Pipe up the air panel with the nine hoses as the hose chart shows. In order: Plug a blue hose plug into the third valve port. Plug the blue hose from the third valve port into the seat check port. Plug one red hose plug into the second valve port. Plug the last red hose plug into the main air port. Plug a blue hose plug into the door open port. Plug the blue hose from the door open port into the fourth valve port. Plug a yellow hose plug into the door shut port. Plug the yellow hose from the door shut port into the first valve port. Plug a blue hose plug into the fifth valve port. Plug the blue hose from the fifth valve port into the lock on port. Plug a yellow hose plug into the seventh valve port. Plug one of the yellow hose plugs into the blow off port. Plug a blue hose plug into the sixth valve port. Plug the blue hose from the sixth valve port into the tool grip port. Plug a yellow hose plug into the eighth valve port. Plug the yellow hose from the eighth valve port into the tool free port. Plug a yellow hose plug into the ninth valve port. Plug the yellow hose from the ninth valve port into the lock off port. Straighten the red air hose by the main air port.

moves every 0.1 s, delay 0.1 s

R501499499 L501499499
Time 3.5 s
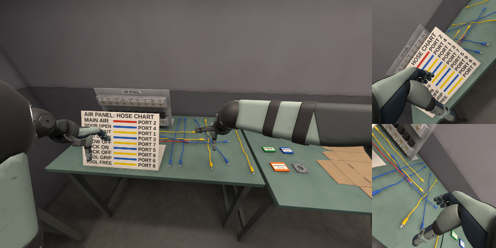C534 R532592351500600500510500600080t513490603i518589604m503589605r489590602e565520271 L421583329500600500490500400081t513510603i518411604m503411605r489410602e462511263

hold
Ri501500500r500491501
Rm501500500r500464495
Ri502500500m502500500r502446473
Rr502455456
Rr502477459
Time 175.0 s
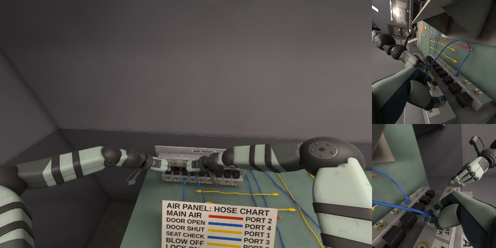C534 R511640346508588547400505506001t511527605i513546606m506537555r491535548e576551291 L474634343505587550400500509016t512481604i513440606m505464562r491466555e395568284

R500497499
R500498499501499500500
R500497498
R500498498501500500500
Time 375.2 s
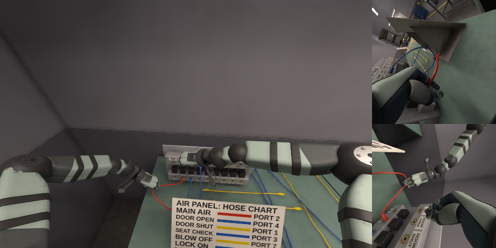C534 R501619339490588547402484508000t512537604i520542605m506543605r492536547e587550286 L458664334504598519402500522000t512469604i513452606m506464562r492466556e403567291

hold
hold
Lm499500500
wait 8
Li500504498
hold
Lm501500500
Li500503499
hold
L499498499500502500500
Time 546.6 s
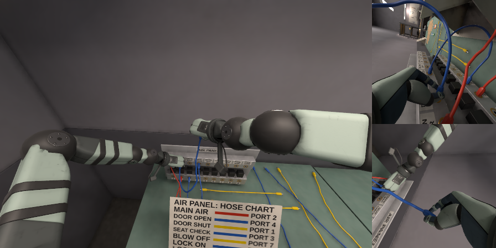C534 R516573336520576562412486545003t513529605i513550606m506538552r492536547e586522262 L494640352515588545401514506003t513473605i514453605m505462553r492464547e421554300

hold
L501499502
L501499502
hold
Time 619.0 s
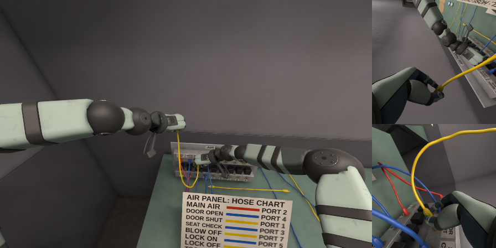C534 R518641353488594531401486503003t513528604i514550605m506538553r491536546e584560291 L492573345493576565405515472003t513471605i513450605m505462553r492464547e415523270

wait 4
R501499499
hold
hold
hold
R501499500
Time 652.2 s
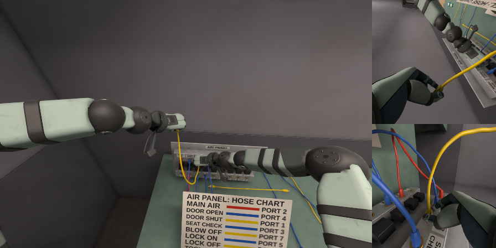C534 R519640359498577564400500497001t518530604i513549605m506538552r491536547e584558292 L492573345493576565405514473003t512471605i513450606m505462553r492464547e415523271

R502501498
R502501497
R502500497t500520492
R501500496
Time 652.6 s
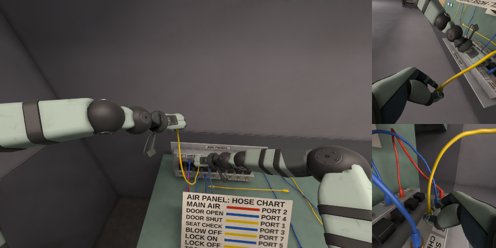C534 R519640358498576564400500497001t516530604i513550605m506538552r491536547e584557291 L492573345493576565405514473003t512471605i513450606m505462553r492464547e415523270

R501500495
R501500495
hold
Ri504480491
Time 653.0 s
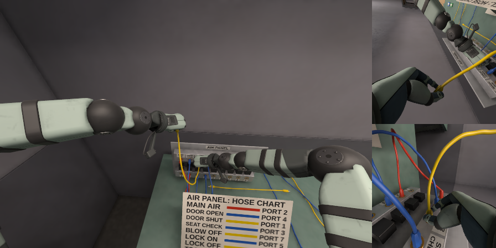C534 R519640357498576565400500498002t516529604i513549605m506538552r491536547e584557290 L492573345493576565405514472003t512471605i513450606m505462553r492464547e415523270

hold
R501499498500500500500 L501500498
hold
Rt502521491
hold
R501499499 L501499498
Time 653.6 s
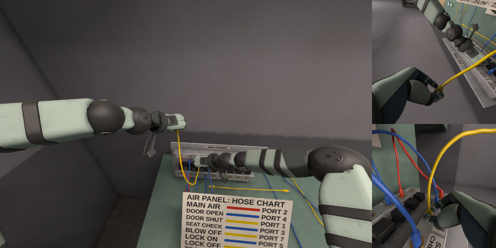C534 R519640357498576565400500498002t516529604i513549605m506538552r491536547e584557290 L492573345493576565405514472003t512471605i513450606m505462553r492464547e415523270

hold
hold
hold
L500498499
hold
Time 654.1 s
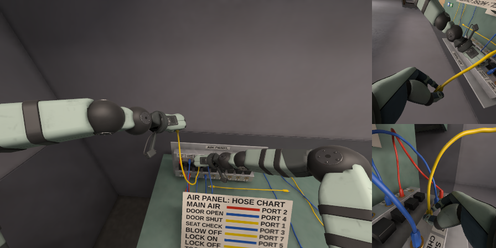C534 R519640358498576565400500498002t517529604i513549605m506538552r491536547e584557291 L492573345493576565405514473003t512471605i513450606m505462553r492464547e415523270

hold
L501499498
hold
Rt501512496i502489496
Rt500501500i500499500
Rt500499500i500501500
hold
Rt500499500i500500499
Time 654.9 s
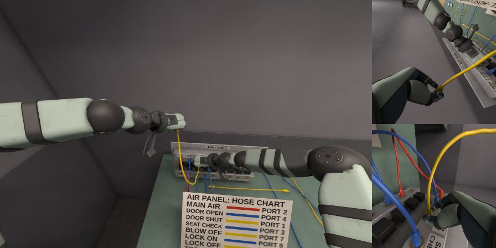C534 R519640358498576565400500498004t517528605i513551606m506538552r491536547e584557291 L492573345493576565405514473003t512471605i513450606m505462553r492464547e415523270

Ri500500499
Rt500496500i500504500
Rt498492500i500508500m500498503r500499504 Lt502489497
R500499499t497492500i500509500m500497505r500498505
Ri500505500m500500506r500498507
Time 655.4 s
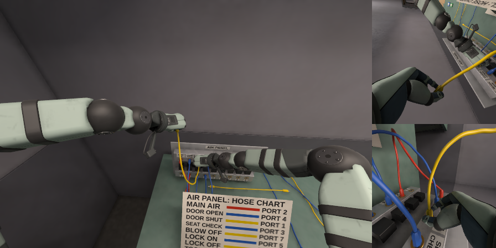C534 R519640358498576565400500498009t516525605i513555605m506538553r491536547e584557291 L492573345493576565405514473003t512471605i513450606m505462553r492464547e415523270

Ri500501500m500500505
Rt499499500m499501505r500500503
Rt499500500r500500502
Rt499500500
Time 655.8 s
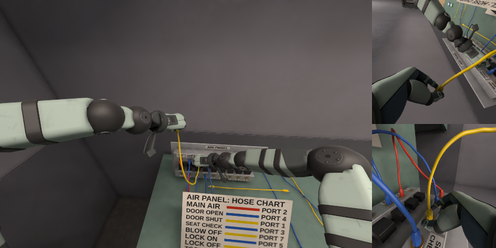C534 R519640358498576565400500498016t514519605i513560605m505537560r491534554e584557291 L492573345493576565405514473003t513471605i513450606m505462553r492464547e415523270

Rm500500501
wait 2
Rm500500501
hold
R500497498
R500496498
hold
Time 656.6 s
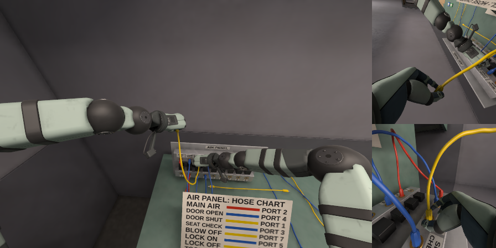C534 R519639357498576565400500498016t513519605i513560605m505537562r491534555e584557291 L492573345493576565405514472003t513471605i513450606m505462553r492464547e415523270

hold
hold
R500498496 L498504499
R500496492 L496509500499500500500
R500492491 L493513501498500499500
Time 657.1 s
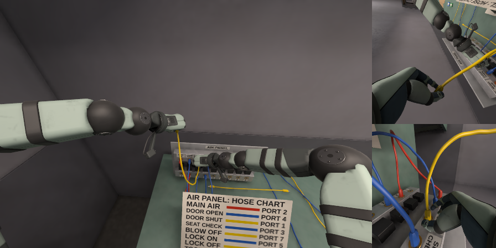C534 R519639357498576565400500498016t513519605i513560605m505537562r491534555e584556290 L492574345493576565405514472003t513471605i513450606m505462553r492464547e414523270

R500488492 L491515501498500499500
R501484493499501500500 L488519502497500499500
R502482493499502500500 L487523503497500499500
R503480493499504501500 L487524503497501499500
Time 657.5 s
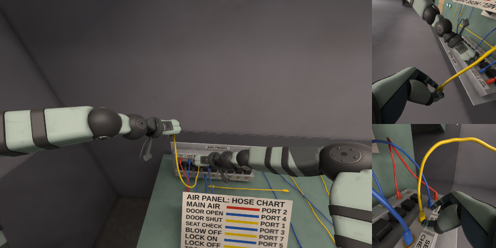C534 R519632353499577564400500499016t513519605i513560605m505537562r491534555e586550287 L487583346494579561405515472003t513471605i513450606m505462553r492464547e410528273

R505479494498506501500 L487525503497501499500
R507480494497507501500 L488525503497501498500
R507480495498507502500 L489526503497500498500
R508480495498507502500 L491526503497500499500
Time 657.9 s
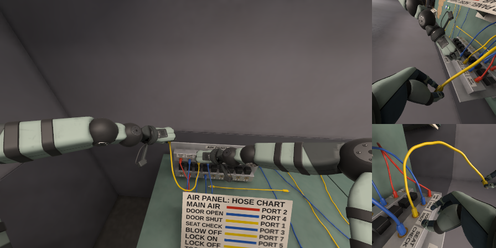C534 R522624351503579561400498509016t513519605i513560605m505537562r491534555e588544283 L482594348496582558405515472003t513471605i513450606m505462553r492464547e406535275

R510481495497507502500 L492526502497500499500
R511483496497507502500 L492526502497501499500
R510485496498507501500e507494491 L493526502497502499500
R509487496498507501500 L494526502497503499500
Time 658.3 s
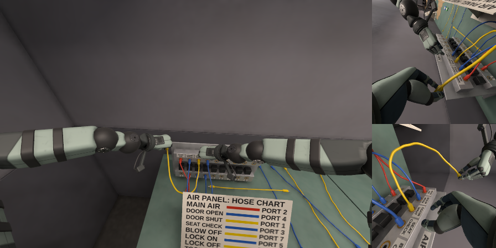C534 R525618350507581558402496518016t513519605i513560605m505537562r491534555e590540279 L478604349498584554405516472003t513471605i513450606m505462553r492464547e403539278

R509489496498507502500 L494526502498504499500
R509491496498507502500 L494527503498504499500e495520510
R508491496498507502500 L494528503498504499500
R507492496498506501500 L495527502498504499500
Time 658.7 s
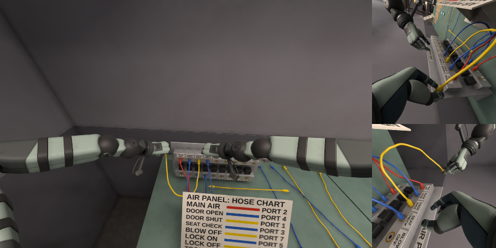C534 R530613349511583554405494529016t513519605i513560605m505537562r491534555e593537275 L476617351503586551404516478003t513471605i513450606m505462553r492464547e401548282

R508492496498506501500 L496528502498504499500
R508492496497507502500 L497528501497504499500
R508493496497507502500 L498528501497503499500
R508493496498507502500 L499528501498503499500
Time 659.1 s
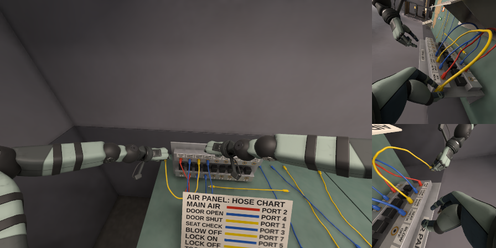C534 R532610348514585550407493537016t513519605i513560605m505537562r491534555e593535273 L474628352506588548403516482003t513471605i513450606m505462553r492464547e401553285

R508494496498507501500 L499528502498504499500
R508494496498507501500 L500528501497505499500
R507494496498507502500 L501528500497505500500
R507493496498507502500 L501528500496504501500
